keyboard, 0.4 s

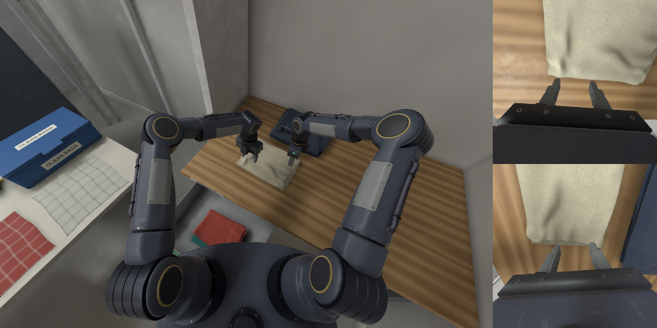R 215 695 515, 0 100 0, 44 0 90, 54. L 14 695 524, 2 100 3, 83 0 -56, 54. Base. Head 0 55. Camera 1593, 0 82 57, 100 0 0

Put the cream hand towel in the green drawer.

R> w18 q16 z5 L> d10 s5 k1 j1 z4
